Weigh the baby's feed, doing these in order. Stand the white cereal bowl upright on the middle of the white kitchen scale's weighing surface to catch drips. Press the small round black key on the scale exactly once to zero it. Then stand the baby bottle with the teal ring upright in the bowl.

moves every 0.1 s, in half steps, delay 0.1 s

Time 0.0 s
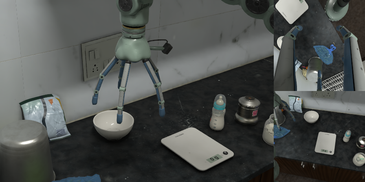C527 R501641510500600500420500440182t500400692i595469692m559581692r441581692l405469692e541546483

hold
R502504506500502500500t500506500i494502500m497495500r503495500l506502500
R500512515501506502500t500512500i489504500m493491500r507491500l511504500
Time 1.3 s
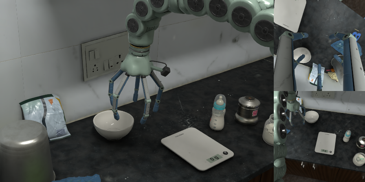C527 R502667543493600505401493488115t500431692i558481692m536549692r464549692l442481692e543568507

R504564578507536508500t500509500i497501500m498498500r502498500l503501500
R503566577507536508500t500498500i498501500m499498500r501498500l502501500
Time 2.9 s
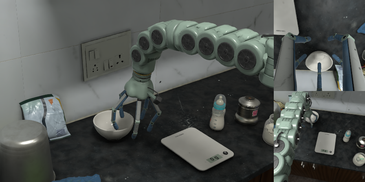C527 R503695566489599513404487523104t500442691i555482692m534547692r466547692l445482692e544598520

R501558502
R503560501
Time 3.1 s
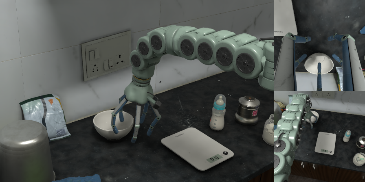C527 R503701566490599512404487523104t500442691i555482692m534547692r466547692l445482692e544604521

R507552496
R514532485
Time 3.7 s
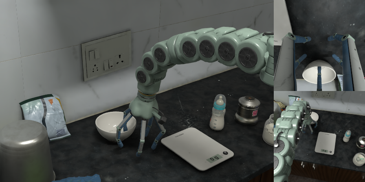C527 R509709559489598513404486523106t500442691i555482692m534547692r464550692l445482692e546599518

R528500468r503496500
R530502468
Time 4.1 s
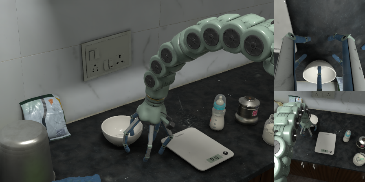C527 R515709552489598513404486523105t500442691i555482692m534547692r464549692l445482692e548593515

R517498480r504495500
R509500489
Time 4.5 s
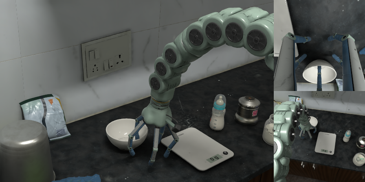C527 R518709549489599513404486523104t500442691i555482692m534547692r466547692l445482692e548591514

hold
Rt500497500i503499500m501502500r501499500l497499500
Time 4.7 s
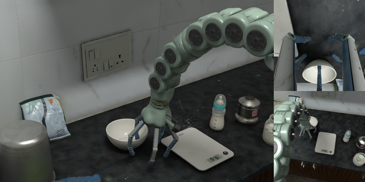C527 R518709549489599513404486523103t500442691i555482692m534547692r467546691l445482692e548591514

R500488500t500492500i508497500m505507500r496505500l492497500
R500472500t500487500i513496500m508511500r492511501l487496500
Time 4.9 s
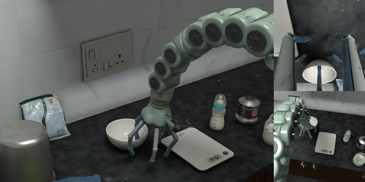C527 R518708549489599513404487523108t500439691i558481692m536549692r466547691l442481692e548590514

R497452503t500484500i515495499m510513499r488516500l485495499
R491440511t500483500i516495500m510513500r489516500l484495500
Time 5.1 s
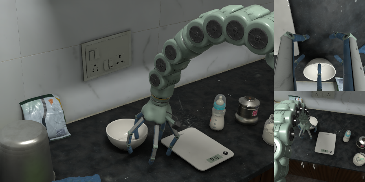C527 R518703549489599513404486523131t500428691i568478692m542558692r458557692l432478692e548586513

R472438532504506505500t500485500i516495500m510514500r490514500l484495500
R454446552507512508500t500485500i516495500m510514500r490513500l484495500
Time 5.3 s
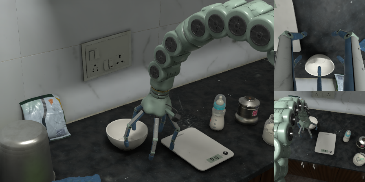C527 R515696553488598514404485525154t500417692i579474692m549567692r451567692l421474692e549582513

R449466558506514511500t500486501i516495500m510513500r490513500l484495500
R450482560506512511500t500492501r493509500
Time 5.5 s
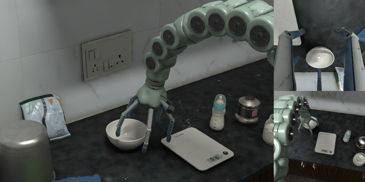C527 R511693557486598516406482528171t500409692i587472692m554575692r446574692l413472692e548582514

R457494551507510508500t500493500i505498500m503504500l495498500
R466500538506508506500t500496499
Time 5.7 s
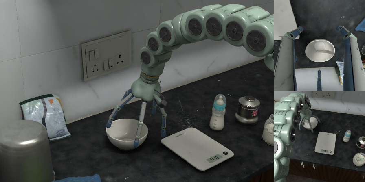C527 R505691565484597519408478532182t500402692i595469692m559581692r441581692l405469692e547587517

R473498527506506506500
R484500516504504505500
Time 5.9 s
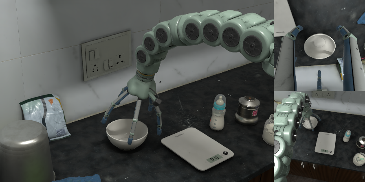C527 R502691568482596521409476534182t500400692i595469692m559581692r441581692l405469692e546589518

R492500507
R499500503
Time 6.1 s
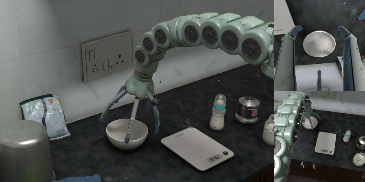C527 R500691569482596522410475535182t500400691i595469692m559581692r441581692l405469692e546590518

hold
hold
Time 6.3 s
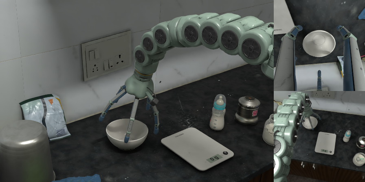C527 R501691569481596522410474535182t500400691i595469692m559581692r441581692l405469692e546590518

R498512501
R495526504
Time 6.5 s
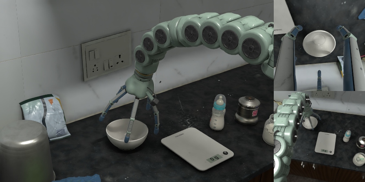C527 R501692569481596522410474535182t500400691i595469692m559581692r441581692l405469692e546591518

R492546509
R489558512
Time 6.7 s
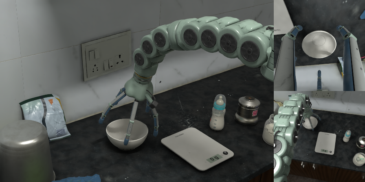C527 R500696570482596522410475535182t500400691i595469692m559581692r441581692l405469692e545596519

R489562512
R490556514
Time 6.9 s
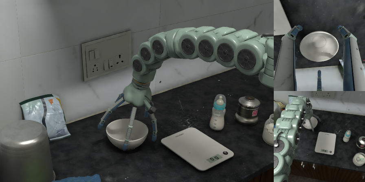C527 R499701571482596521410475535182t500400691i595469692m559581692r441581692l405469692e545600520

R493542511
R494528506
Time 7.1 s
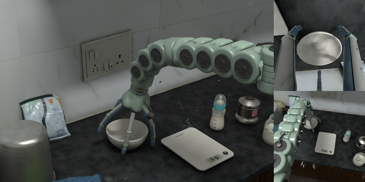C527 R498707573482596522410475535182t500400691i595469692m559581692r441581692l405469692e544611520

R496514501
hold
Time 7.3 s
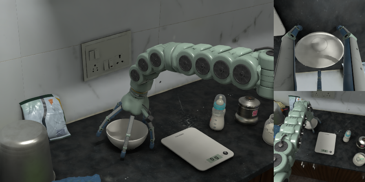C527 R498709573482596522410475535182t500400691i595469692m559581692r441581692l405469692e544613520

hold
R500500500
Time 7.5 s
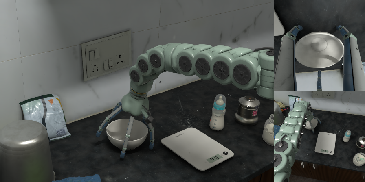C527 R497709573481596522410474535182t500400691i595469692m559581692r441581692l405469692e544613520

Rt500503500i497501500m498498500r502498500l503501500
Rt500509500i492503500m495493500r505493500l508503500
Rt500512500i490503500m493491500r507491500l510503500
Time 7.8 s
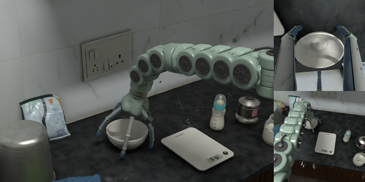C527 R497709573481596522410474535179t500404692i591470692m556578692r444577692l409470692e544613520

Rt500510500i490503500m493491500r506491500l510503500
Rt500507500i490503500m494491500r506491500l510503500
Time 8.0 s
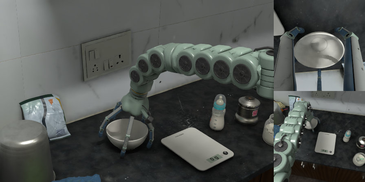C527 R497709573481596522410474535166t500411692i585472692m552572692r448572692l415472692e544613520

Rt500505500i490503500m494491500r506492500l510503500
Rt500505500i491503500m494491500r506492500l509503500
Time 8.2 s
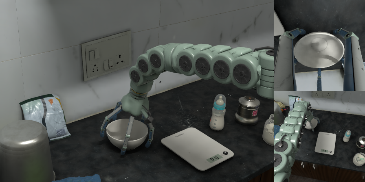C527 R497709573481596522410474535151t500416692i577475692m547565692r453565692l423475692e544613520

Rt500507500i497501500m498497500r502497500l503501500
Rt500508500i497501500m498497500r502497500l503501500
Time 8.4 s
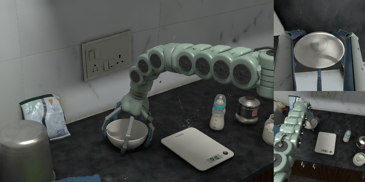C527 R497709573481596522410474535142t500420692i573476692m545561692r455562692l426476692e544613520

Rt500506500i497501500m500501500l498500500
R500498500t500495500
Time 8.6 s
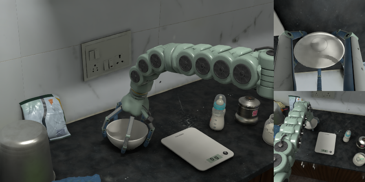C527 R498709573481596522410474535140t500423691i572477692m545562692r456561692l426476692e544612520

R499488498t500501500m497495500r502497500l504501500
R503472495t500508501i492503501m492490501r506492501l512504501
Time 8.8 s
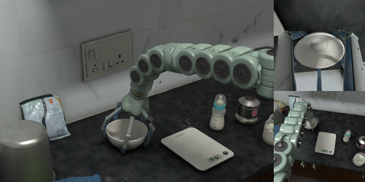C527 R498709573481596522410474534142t500420692i572477692m545561692r456561692l426476692e544611520

R514454491t500514501i484505501m489485501r510486501l518506501
R527440492t500514501i483506501r511485501l514505501
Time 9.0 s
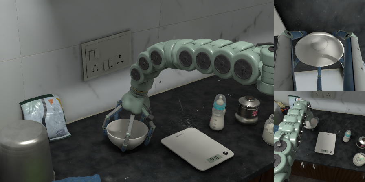C527 R498706572481596522410474534139t500421691i571477692m543559692r456560692l429477692e544609520

R556442493i485505501r511485500l512504501
R581456498r511486500
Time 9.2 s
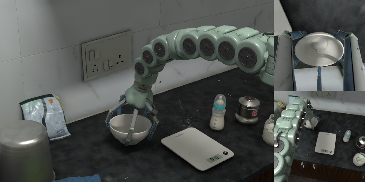C527 R503698571481595523410473534138t500422691i569478692m543559692r456560692l430477692e548595520

R599472502i487505501
R605484507
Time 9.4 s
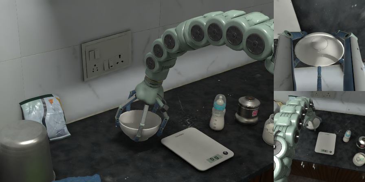C527 R514695571481595523410473534138t500422691i569478692m543559692r456560692l430477692e554587520

R605488509
R608492502
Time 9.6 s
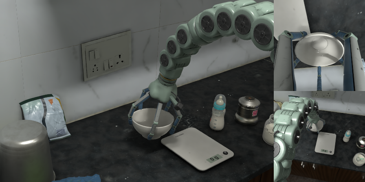C527 R525694571481595523410473534138t500422691i568478692m543559692r456560692l430477692e561582522

R606488502
R604492499
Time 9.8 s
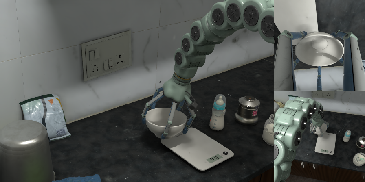C527 R537694571480595523410473534138t500422691i568478692m543559692r456560692l430477692e568579523

R595492503
R584500501i488505501m490487501r512485500l511505501
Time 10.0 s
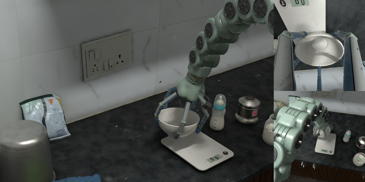C527 R547693571480595523410473534138t500422691i568478692m543559692r456560692l430477692e576576524

R562510504i488505501m490487501r512485500l511505501
R544520501i489505501m490487501r512486500l511505501
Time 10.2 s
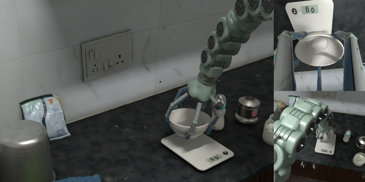C527 R554694571481595523410474534138t500422691i568478692m543559692r456560692l430477692e582576526

R523522501i489505501m490487501l511505501
R506518500i489505501m490488501r512486501l511505501
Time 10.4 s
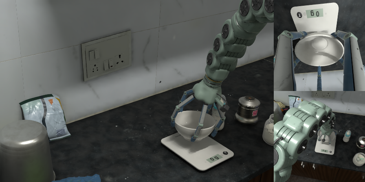C527 R557696571481596522410474534138t500422691i568478692m543559692r456560692l430477692e584578527

R500512500i489506501m490488501r512485501l511505501
Ri489506501m490488501r512486500l511506501
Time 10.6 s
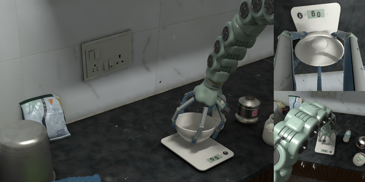C527 R557698571481596522410474534138t500422691i568478692m543559692r456560692l431477692e584579527

Ri489506501m490488501r513485500l511506501
Ri489506501m490488501r513485500l511506501
R499500498i489506501m490488501r512486501l511506501
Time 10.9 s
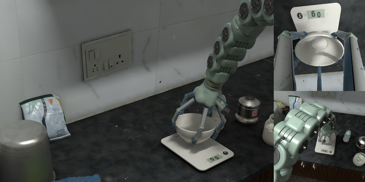C527 R557698571481596522410474534138t500422691i568478692m543559692r456560692l431477692e583579527

R499508496504500499500i489506501m489488501r512486501l511506501
R499516496508500500500i489506501m489488501r512486501l511506501
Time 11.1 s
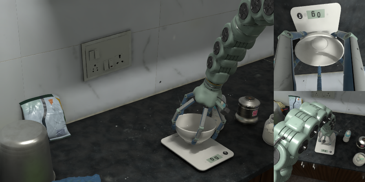C527 R557699571482595523410474534138t500422691i568478692m543559692r456560692l431477692e583580527

R499522496509500501500i489506501m489488501r513485500l511506501
R501520502509500501500i489506501m489488501r513485500l510506501
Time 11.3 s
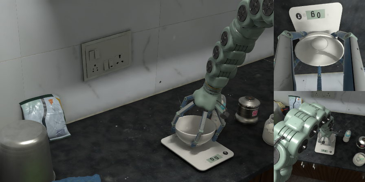C527 R557701571481595527410473533137t500423691i567478692m543559692r457560692l431477692e583581526

R503520501i490506500m489488500r513485500l511506500
R501514502t500506501i497504500m491490501r504497500l509506500
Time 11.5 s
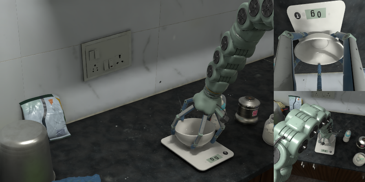C527 R557703572481594529410472532130t500426691i563479692m543559692r461553692l431478692e583583526

R501510497500500500500t500503501i502502500m494493501r502501500l505504500
Rt500500501i505501500m496496501r500503500l501503500
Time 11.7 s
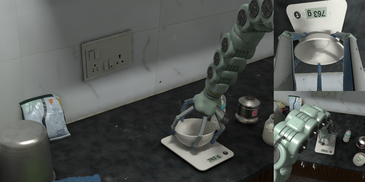C527 R557704572481594530410471532131t500425692i564479692m543560691r461554692l432478692e583584526

Rt500500501i507500499m497497500r499504500l498502500
Rt500499500i504499500m497498501r499506500l498501500
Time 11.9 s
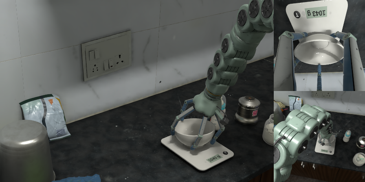C527 R557704572481593530410471532134t500424692i567478692m544560691r460555692l431477692e583584526

R499508498m498498501r499504500l498501500
Ri498501500m499499500r501499500l501501500
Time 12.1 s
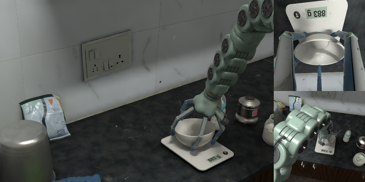C527 R557704572481594530410471532138t500423692i569478692m545561691r457559692l429477692e583584526

Ri498501500m500499500r502497500
Rt500499500i499500500m500501500r502497500l501500500
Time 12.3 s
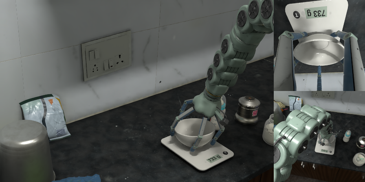C527 R557705572481594530410471532138t500424692i567478692m545562691r457559691l429477692e583585526

Rt500498500i502499500r501498500l499500500
Rt500497500i503499500m501501500r501499500l498499500
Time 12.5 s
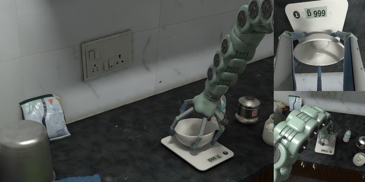C527 R557705572481594530410471532139t500423692i568478692m545562691r457559691l429477692e583585526

Rt500495500i506498500m503504500r498503501l495498500
Rt500491500i512496500m506508500r492511501l490497500
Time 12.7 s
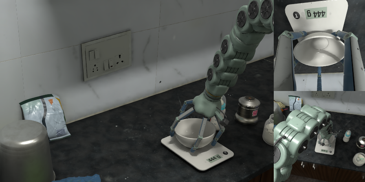C527 R557705571481594529410472532141t500420692i570477692m546563691r457559691l428476692e583585526

Rt500487499i516495499m509512500r489515500l486495500
Rt500484499i518494499m509513500r489515500l484495500
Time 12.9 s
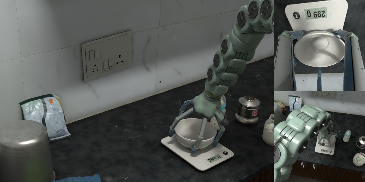C527 R557705571481594529410472532163t500411692i581474692m552571692r449570692l418473692e583585526

Rt500491500i511497500m505507500r494508500l491497500
Rt500498500i504499500r498503500
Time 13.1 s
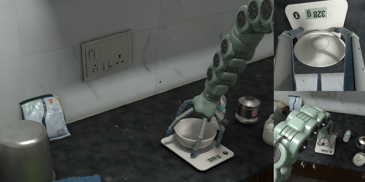C527 R557705571481594529410472532182t500401691i592470691m557579691r443578692l408470692e583585526

hold
hold
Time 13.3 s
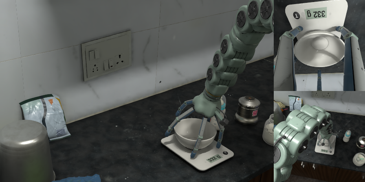C527 R557705571481594529410472532181t500403691i592470692m557578691r444578692l408470692e583585526

R500498500
R503488497
